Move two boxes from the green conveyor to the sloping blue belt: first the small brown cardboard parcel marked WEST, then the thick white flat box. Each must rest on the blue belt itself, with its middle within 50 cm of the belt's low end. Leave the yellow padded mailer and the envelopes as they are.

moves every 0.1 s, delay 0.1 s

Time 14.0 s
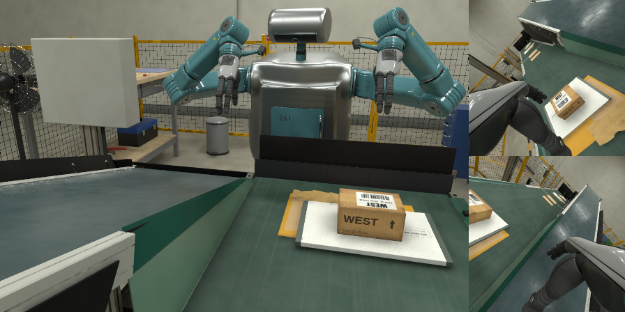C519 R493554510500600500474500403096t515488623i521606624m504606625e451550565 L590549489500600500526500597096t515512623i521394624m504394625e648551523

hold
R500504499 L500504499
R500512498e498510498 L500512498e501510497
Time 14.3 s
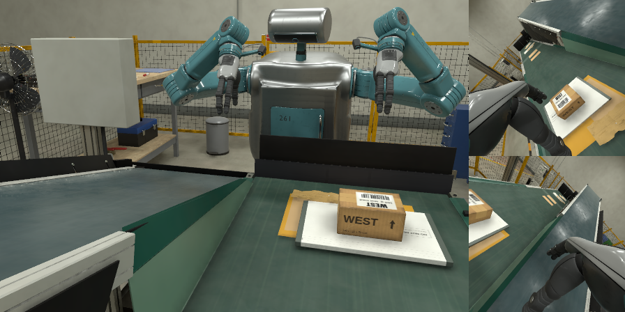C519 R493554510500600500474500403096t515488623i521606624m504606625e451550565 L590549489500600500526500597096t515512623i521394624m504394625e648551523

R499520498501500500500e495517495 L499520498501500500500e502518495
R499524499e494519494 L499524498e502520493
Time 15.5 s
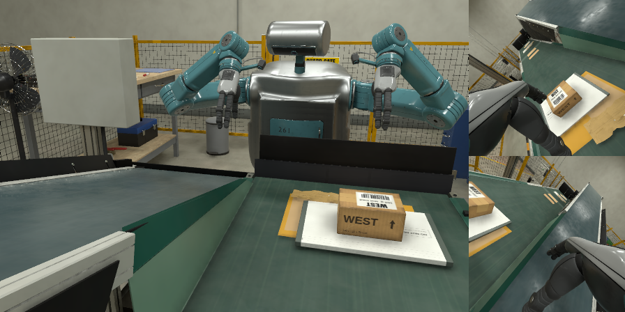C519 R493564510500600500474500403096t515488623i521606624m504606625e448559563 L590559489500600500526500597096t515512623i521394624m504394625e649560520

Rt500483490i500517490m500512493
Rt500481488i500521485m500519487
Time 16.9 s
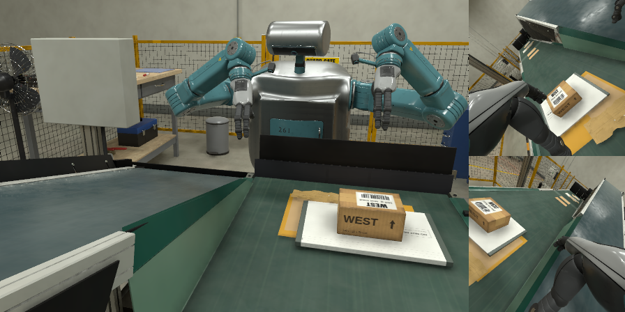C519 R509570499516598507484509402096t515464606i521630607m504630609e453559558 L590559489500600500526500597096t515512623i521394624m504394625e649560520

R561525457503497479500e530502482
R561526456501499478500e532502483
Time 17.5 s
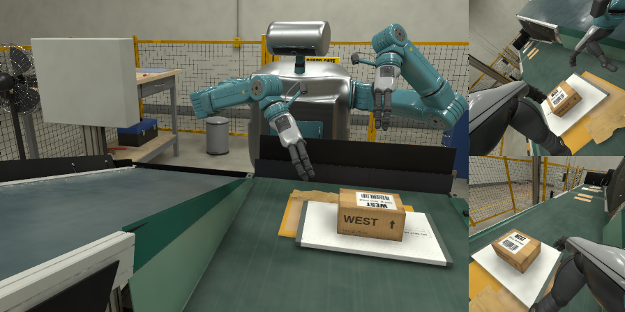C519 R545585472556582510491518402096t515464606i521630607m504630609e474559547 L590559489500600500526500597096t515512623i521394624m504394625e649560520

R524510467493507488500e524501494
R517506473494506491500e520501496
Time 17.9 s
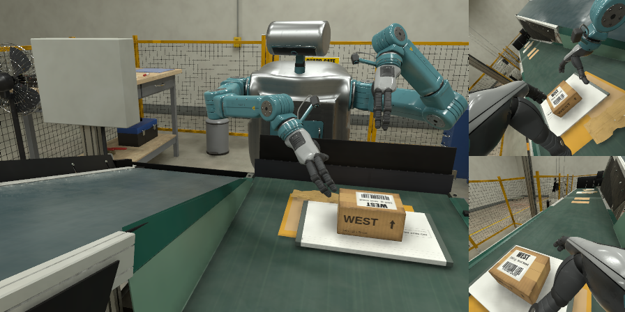C519 R555588459568573499485512402096t515464606i521630607m504630609e485559545 L590559489500600500526500597096t515512623i521394624m504394625e649560520

hold
hold
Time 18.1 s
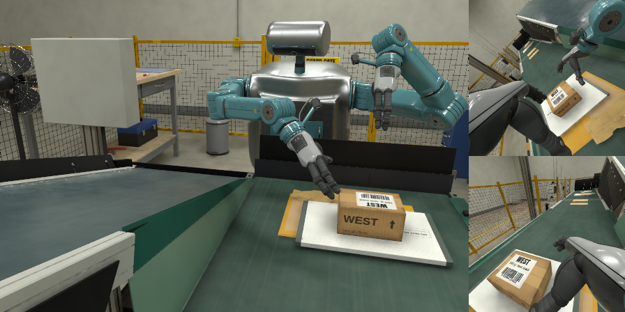C519 R556588456570571496484510402096t515464606i521630607m504630609e486559544 L590559489500600500526500597096t515512623i521394624m504394625e649560520

R500501500
hold
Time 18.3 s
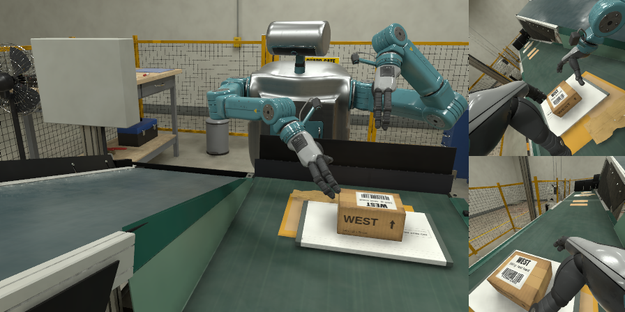C519 R556588456570571495483510402096t515464606i521630607m504630609e487559544 L590559489500600500526500597096t515512623i521394624m504394625e649560520

hold
R503503499t500505506i500495505m500495505
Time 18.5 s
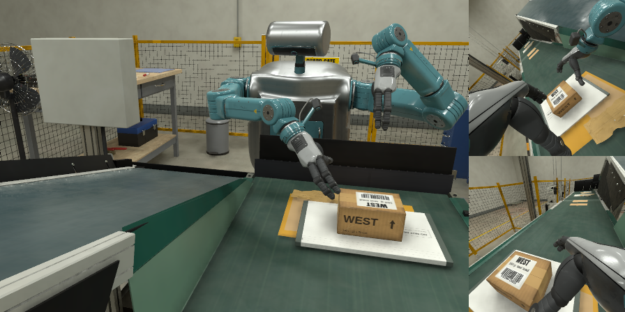C519 R556588456570571495483510402096t515464606i521630607m504630609e487560544 L590559489500600500526500597096t515512623i521394624m504394625e649560520

R507507498t500510509i500490509m500490508
R512513497t501505504i500498501m500499500
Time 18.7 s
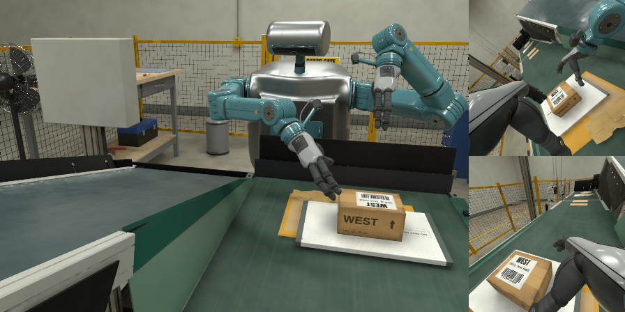C519 R557589456570571495483510402096t515466609i521627609m504627611e487560544 L590559489500600500526500597096t515512623i521394624m504394625e649560520

R515517496500501500500t501499499i500498501m500498501
R518519495t500501501i500496503m500497503
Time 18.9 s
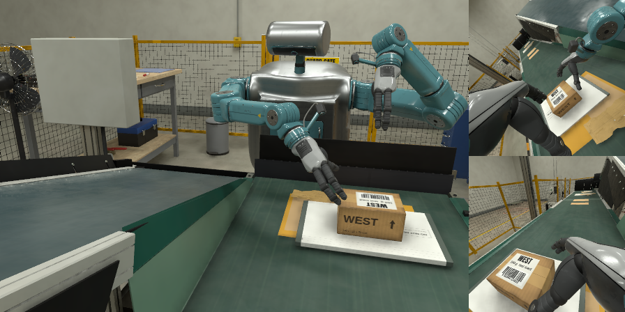C519 R559592455570571495483510402096t515470612i521624612m504625613e490561544 L590559489500600500526500597096t515512623i521394624m504394625e649560520

R519521495i500497503m500496504
R519520495t500504502i500496503m500496503
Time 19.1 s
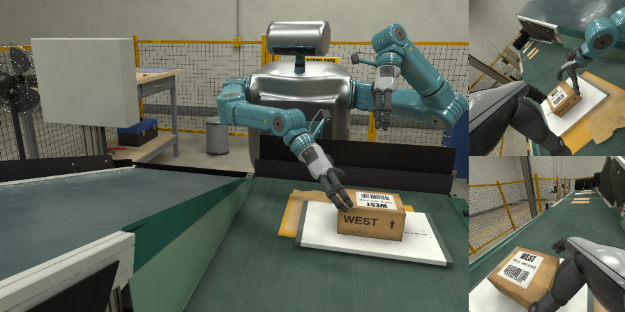C519 R563596454570571495483510402096t515470613i521622614m504623615e494563543 L590559489500600500526500597096t515512623i521394624m504394625e649560520

R518519495t500503502
R514515496t500502501i500497502m500498501
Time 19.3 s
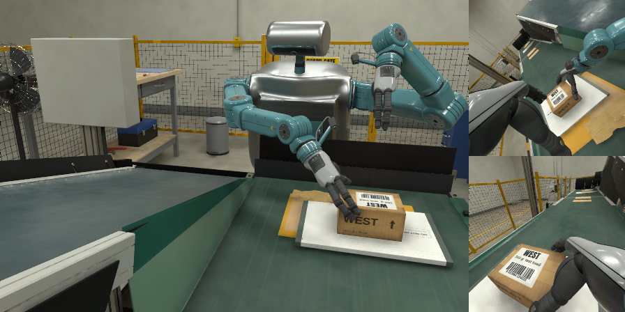C519 R567600453570571495483510402096t515472614i521620615m504621617e500565543 L590559489500600500526500597096t515512623i521394624m504394625e649560520

R509510498t500509505i500492504m500495502
Rt499500500i500501500m501500500
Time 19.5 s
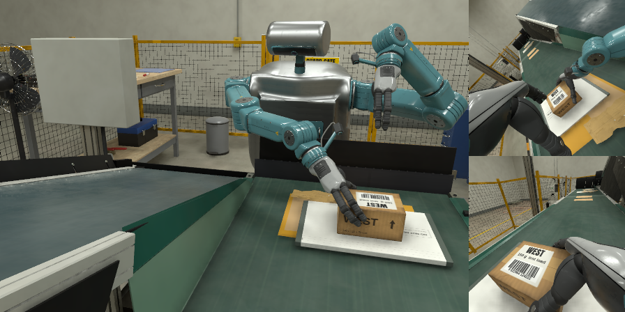C519 R570603453570571495483510402096t516474615i521619616m504619617e505567544 L590559489500600500526500597096t515512623i521394624m504394625e649560520

Rt499500499i500499500m500499500
R502502500t500504502i500495502m500498500
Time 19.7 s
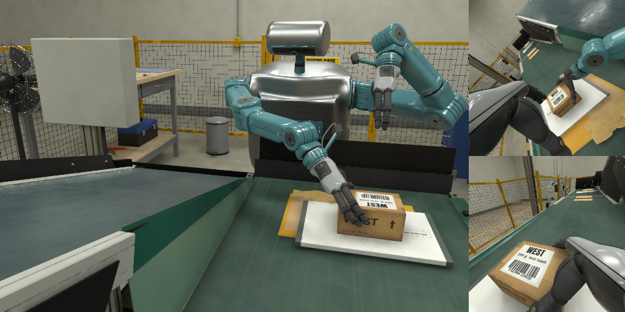C519 R570603453570571495483510402096t515475616i521619616m504618618e507567544 L590559489500600500526500597096t515512623i521394624m504394625e649560520

Rt500513506i499488505m500494502
Rt501518507i499486505m500493502
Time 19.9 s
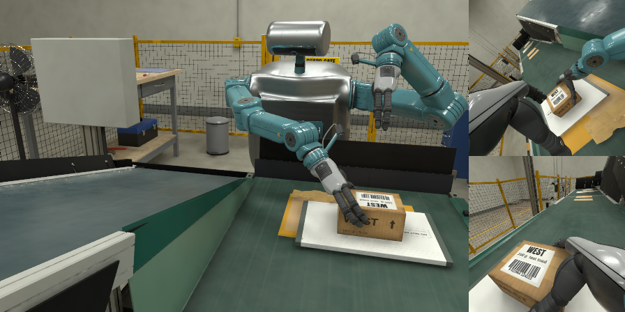C519 R570604452570571495483510402096t515477616i521617617m504617618e507567544 L590559489500600500526500597096t515512623i521394624m504394625e649560520

hold
R501502500t499517505i499485505m500493502
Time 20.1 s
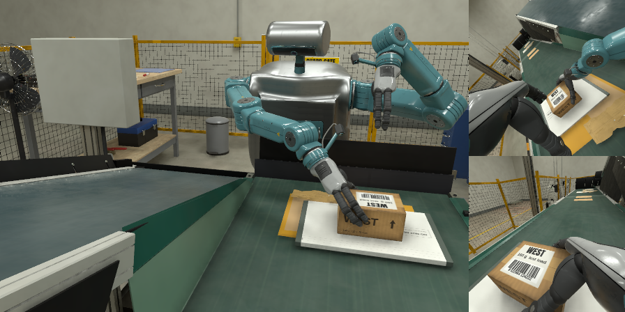C519 R570603452570571495482510402096t517481619i521613618m504613619e507567544 L590559489500600500526500597096t515512623i521394624m504394625e649560520

hold
Rt498514504i500486506m500493503
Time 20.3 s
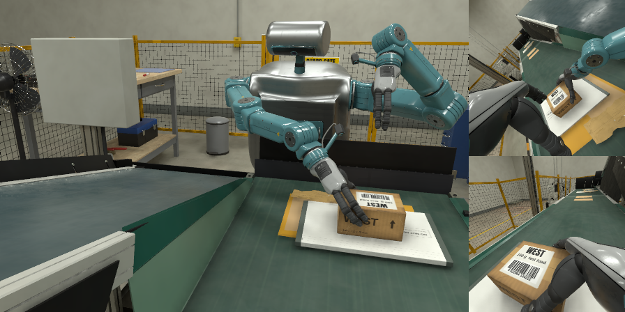C519 R570603452570571495483510402096t517485620i521611619m504612619e507567544 L590559489500600500526500597096t515512623i521394624m504394625e649560520

hold
R502502501
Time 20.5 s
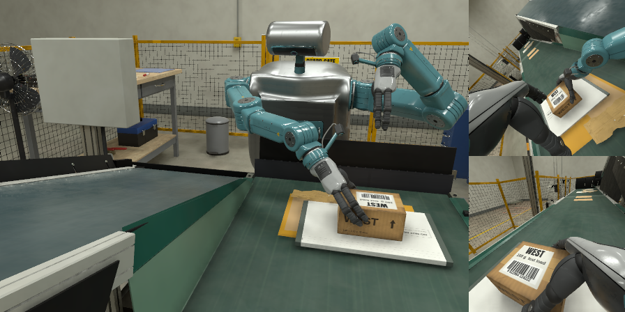C519 R570603452570571495482510402096t516486620i522611620m504611621e507567544 L590559489500600500526500597096t515512623i521394624m504394625e649560520

R502500501
R502499501
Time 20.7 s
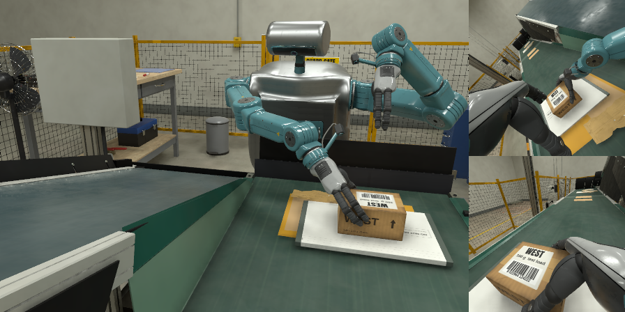C519 R570603452570571494482510402096t516486621i522611620m505610621e507567544 L590559489500600500526500597096t515512623i521394624m504394625e649560520

R502498500
R501496500
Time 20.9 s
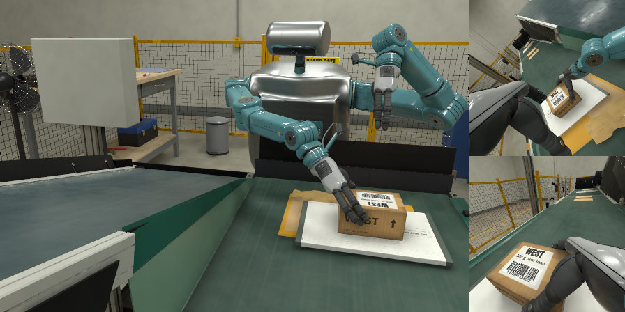C519 R570603452570571495483510402096t516487621i522611620m504611621e507567544 L590559489500600500526500597096t515512623i521394624m504394625e649560520

R501494500
R500491500
